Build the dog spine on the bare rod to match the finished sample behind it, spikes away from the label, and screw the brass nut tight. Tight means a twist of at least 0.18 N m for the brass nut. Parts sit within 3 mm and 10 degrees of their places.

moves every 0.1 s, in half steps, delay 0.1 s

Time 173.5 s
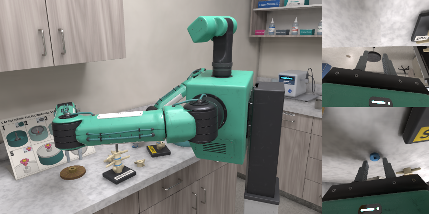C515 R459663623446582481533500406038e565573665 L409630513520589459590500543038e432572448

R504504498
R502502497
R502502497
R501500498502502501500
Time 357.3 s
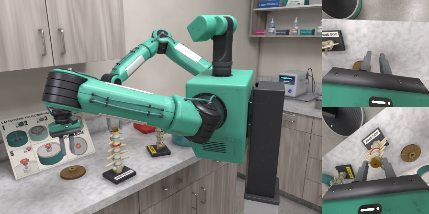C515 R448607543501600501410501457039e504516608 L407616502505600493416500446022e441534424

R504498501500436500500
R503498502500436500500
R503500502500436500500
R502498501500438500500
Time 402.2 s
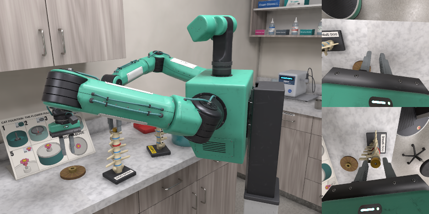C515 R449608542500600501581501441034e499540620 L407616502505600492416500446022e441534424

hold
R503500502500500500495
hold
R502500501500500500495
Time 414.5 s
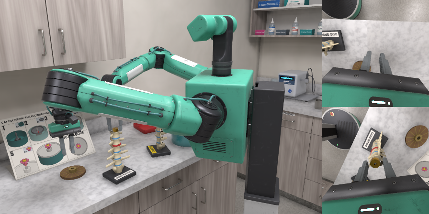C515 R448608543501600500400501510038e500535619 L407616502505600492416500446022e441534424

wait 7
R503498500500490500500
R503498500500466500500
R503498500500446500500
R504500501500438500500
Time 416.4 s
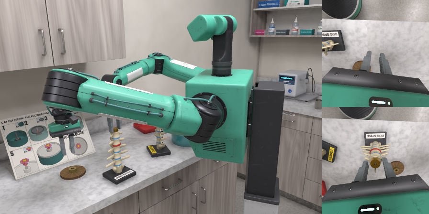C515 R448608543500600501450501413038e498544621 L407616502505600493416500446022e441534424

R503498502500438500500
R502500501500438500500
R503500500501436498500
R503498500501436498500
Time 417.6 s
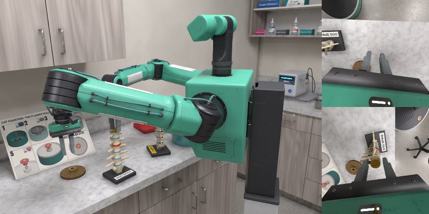C515 R449608542500600501577501436038e497552622 L407616502505600493416500446022e441534424

R504498501500438500500
R502498501500438500500
R502498501500436500500
R502498501500446500500
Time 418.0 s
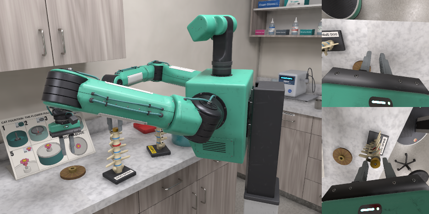C515 R449608543500600501597501477038e497554622 L407616502504600492416500446022e441534424

R503498502500470500500
hold
R503498500
R503498500
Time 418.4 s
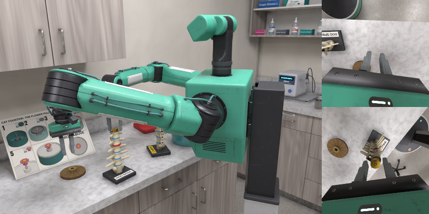C515 R449608543500600501600501490038e497555622 L407616502504600492416500446022e441534424

hold
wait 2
R504498501500500500495
hold
R503498500500500500495
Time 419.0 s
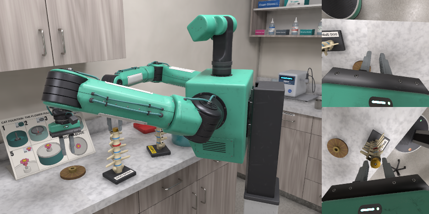C515 R449608543500600501600500490033e497555622 L407616502505600492416500446022e441534424

R502498501500500500495
R502498501500500500495
R504498501500500500495
R502498501499500502495
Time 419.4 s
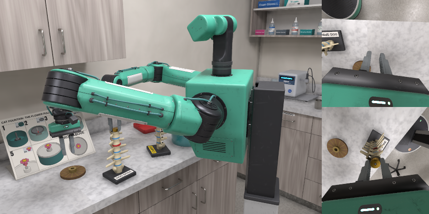C515 R449608543500600501600500490026e497555622 L407616502504600492416500446022e441534424

hold
R502498501500500500495
R503498502502500501504
hold
R504498501500500500500
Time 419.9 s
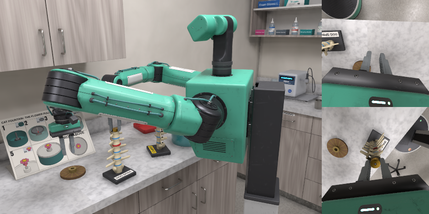C515 R449608543499600501600501490025e497555622 L407616502505600493416500446022e441534424

hold
hold
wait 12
R502498501500512500500
R502498501500544500500
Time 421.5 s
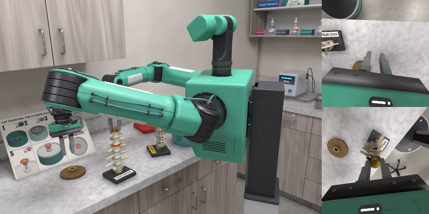C515 R449608543500600501599500488026e497555622 L407616502505600492416500446022e441534424

R502498501500570500500
R502498501499580502500
R502498501500582503500
R503498502500584503500
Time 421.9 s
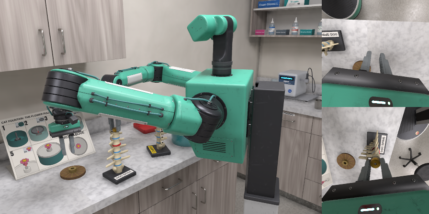C515 R449608542500600501579501438026e497555622 L407616502505600492416500446022e441534424

R503498502500576500500
R503498502500554500500
R502498501502536501500
R502500501500528503500
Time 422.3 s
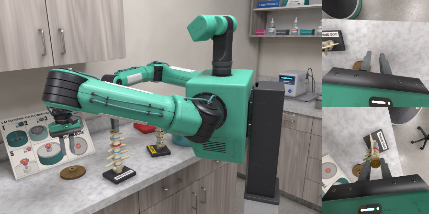C515 R448608542500600501547501411026e497554622 L407616502504600492416500446022e441534424

R503500500499528502500
R504500501500528500500
R504498501500528500500
R504498501500526500500
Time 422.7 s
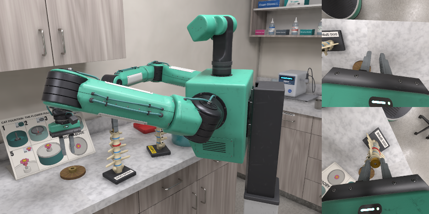C515 R448608542500600501528501404026e497554622 L407616502505600492416500446022e441534424

R504498501500526500500
R503498502500536500500
R502498501500556500500
R502498501499574502500
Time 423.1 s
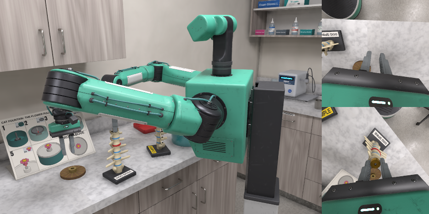C515 R448608542501600501500501400026e497554622 L407616502504600492416500446022e441534424

R503498502502574501500
R504500501500554500500
R504500501500536500500
R504498501500528500500
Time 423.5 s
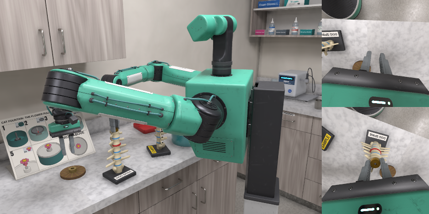C515 R448608543501600501460501408025e497554622 L407616502504600492416500446022e441534424

R502498501500528500500
R502498501500528500500
R503498502502528501500
R504498501502528501500
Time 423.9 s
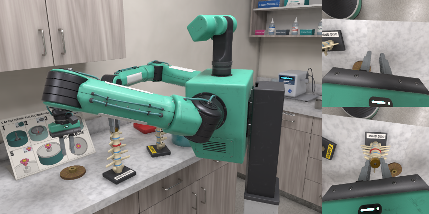C515 R448608543501600501443501418026e497554622 L407616502505600492416500446022e441534424

R504498501500528500500
R504500501500536500500
R503500502499556502500
R503498502499574502500
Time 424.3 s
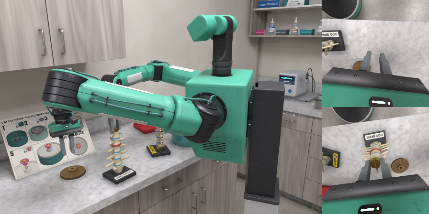C515 R448608543500600501421501438025e497553622 L407616502505600493416500446022e441534424

R503498502500580500500
R504498501500582500500
R503498500500582500500
R503498500500570500500
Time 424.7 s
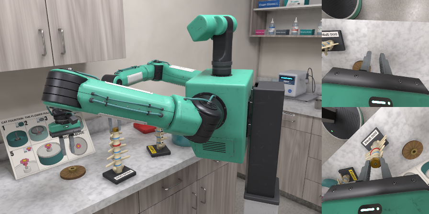C515 R448608543500600500400500492026e497553622 L407616502505600492416500446022e441534424

R503498502500540500500
hold
hold
R503498502500500500514
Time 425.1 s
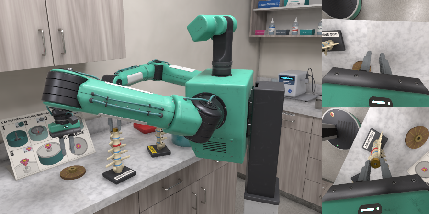C515 R448608543501600500400501510025e497553622 L407616502505600493416500446022e441534424

hold
hold
hold
hold
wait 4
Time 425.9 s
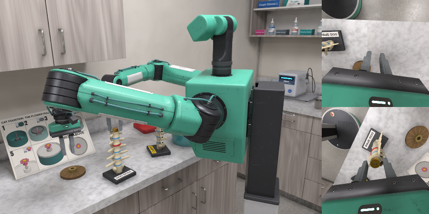C515 R448608543501600500400501510040e497553622 L407616502505600492416500446022e441534424

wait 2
R503498500500490500500
R503498500500466500500
R503498500500446500500
R504500501500438500500
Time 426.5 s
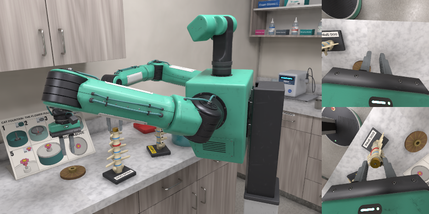C515 R448608543501600500401501488040e497553622 L407616502505600492416500446022e441534424

R504500501500436500500
R504498501500436500500
R504498501500436500500
R504498501500436500500
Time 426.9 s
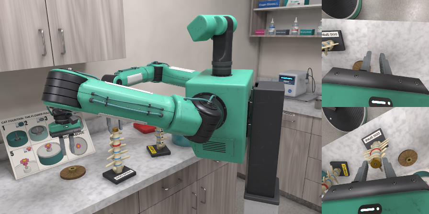C515 R448608543501600501417501445040e497556622 L407616502505600492416500446022e441534424

R503498502500436500500
R502498501500438500500
R503500500500438500500
R503500500500436500500
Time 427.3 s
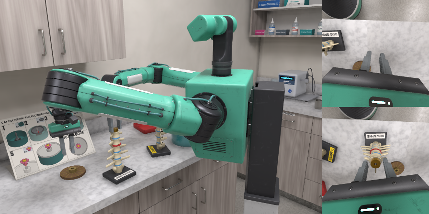C515 R448608543500600501450501413040e496557622 L407616502504600492416500446022e441534424

R504498501500436500500
R503496502500436500500
R503498502500436500500
R502500501500438500500
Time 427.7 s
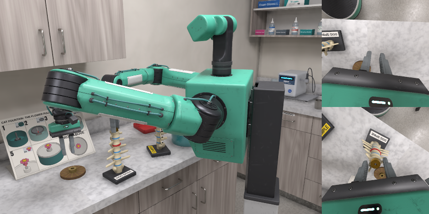C515 R448608543500600501495501400040e496559622 L407616502504600492416500446022e441534424

R503500500501438498500
R503498500501436498500
R503498500500436500500
R503498502500436500500
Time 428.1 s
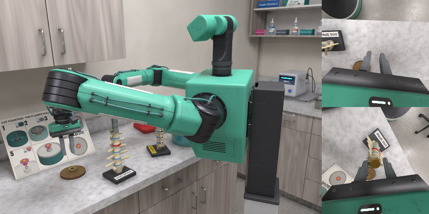C515 R448608542500600501540501408040e496560622 L407616502505600493416500446022e441534424

R503498502500436500500
R503498502500438500500
R504498501500438500500
R504498501500436500500
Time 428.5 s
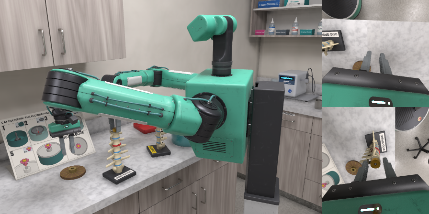C515 R449608543500600502577501436040e496562622 L407616502505600492416500446022e441534424

R502498501500436500500
R502498501500436500500
R502498501500436500500
R504498501500446500500
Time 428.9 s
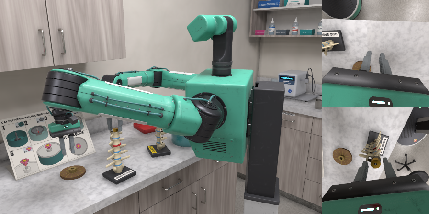C515 R449608543500600501598501478040e496563622 L407616502505600492416500446022e441534424

R504498501500472500500
R504498501500492500500
hold
hold
hold
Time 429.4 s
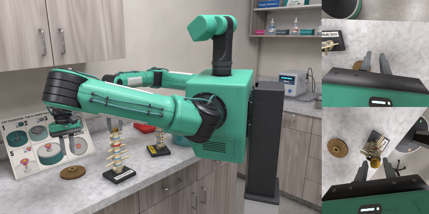C515 R449608543500600501600500490040e496563622 L407616502505600492416500446022e441534424

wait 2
R503498500500500500495
hold
R503498502500500500495
R503500502499500502495
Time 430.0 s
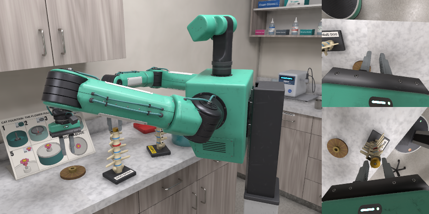C515 R449608543500600501600500490032e496563622 L407616502505600493416500446022e441534424

R503500502499500502495
R504498501500500500495
R504498501500500500495
hold
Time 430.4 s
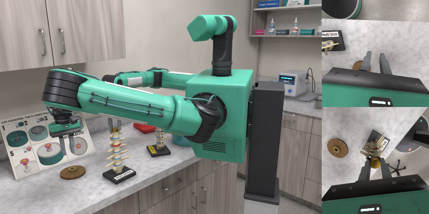C515 R449608543499600501600501490026e496563622 L407616502505600492416500446022e441534424

R503498500500500500495
R503498500500500500504
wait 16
R504498501500512500500
R504498501500544500500
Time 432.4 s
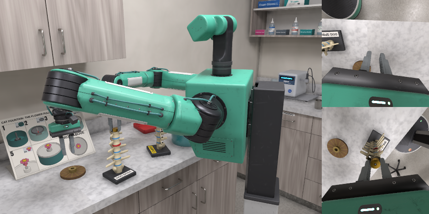C515 R449608543500600501599501488026e496563622 L407616502505600492416500446022e441534424

R504498501500570500500
R503498502500582500500
R503498502502584501500
R504498501500584503500
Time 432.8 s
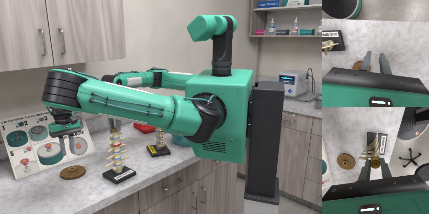C515 R449608543501600502578501438026e496564622 L407616502505600492416500446022e441534424

R503498500500576503500
R504498501499554502500
R503498502500536500500
R503498502500530500500
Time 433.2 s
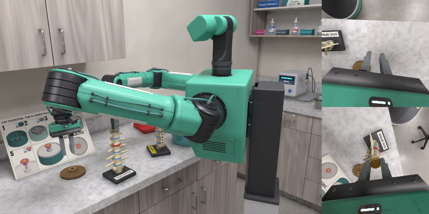C515 R449608543500600501546501411026e496564622 L407616502505600492416500446022e441534424

R502498501500528500500
R502498501500528500500
R502498501500528500500
R503498502500528500500
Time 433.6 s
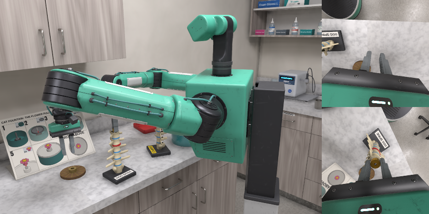C515 R448608542501600501527501404026e496564622 L407616502505600493416500446022e441534424

R504498501502528501500
R504498501500536503500
R504498501499556502500
R502498501500574500500
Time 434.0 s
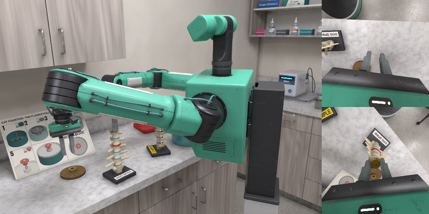C515 R449608542501600501499501400026e496565622 L407616502504600492416500446022e441534424

R502498501500480500500
hold
hold
hold
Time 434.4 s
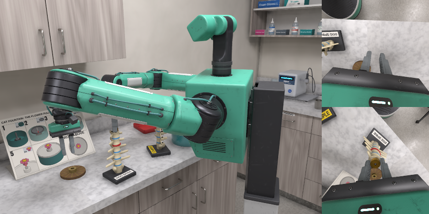C515 R448608542501600501508501400025e496565622 L407616502505600492416500446022e441534424

hold
R504498501500500500514
hold
hold
hold
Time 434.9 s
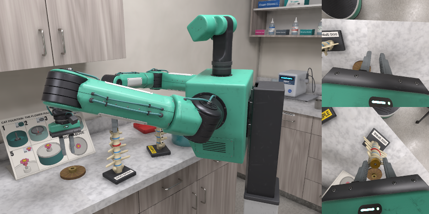C515 R448608542501600501508501400039e496565622 L407616502504600492416500446022e441534424

hold
R502498501
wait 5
R504498501500490500500
R504498501500466500500
R504498501500446500500
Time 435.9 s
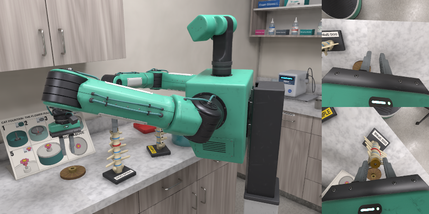C515 R448608542501600501518501402039e496565622 L407616502505600492416500446022e441534424

R504500501500438500500
R502500501500436500500
R502498501500436500500
R502498501500446500500
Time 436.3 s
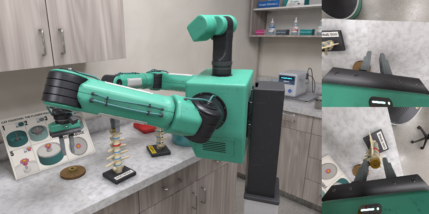C515 R449608542501600501555500417039e496566621 L407616502505600492416500446022e441534424

R504498501500470500500
hold
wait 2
R502498501
hold
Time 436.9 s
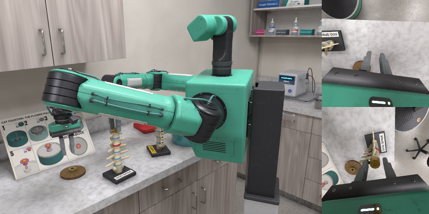C515 R449608542501600501570500429039e496566621 L407616502505600492416500446022e441534424

hold
R504498501500500500461
hold
hold
hold
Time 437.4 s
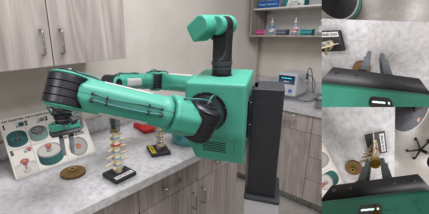C515 R449608542501600501570500429025e496566621 L407616502505600492416500446022e441534424

hold
hold
hold
hold
hold
hold
hold
R503498500
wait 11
R502498501499504502500
R502498501499512502500
R502498501500520500500
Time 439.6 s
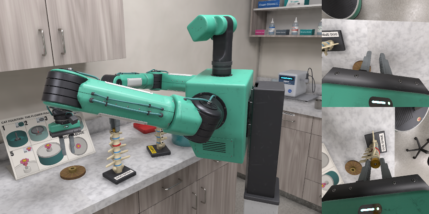C515 R449608542500600501567500426025e496567621 L407616502504600492416500446022e441534424

R503498502500522500500
R503498502500522500500
R504498501500524500500
R504498501500522500500
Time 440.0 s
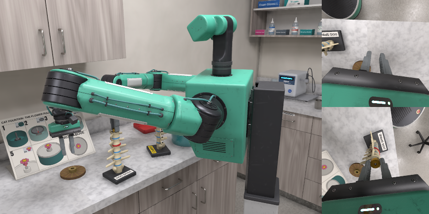C515 R449608542501600501555500416025e496567621 L407616502505600492416500446022e441534424

R504498501500516500500
R504498501500510500500
R503498502500508500500
R503498502499510502500
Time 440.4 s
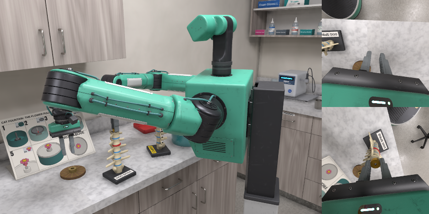C515 R449608542501600501548500412025e496567621 L407616502505600492416500446022e441534424

R504498501500500500500
hold
hold
hold
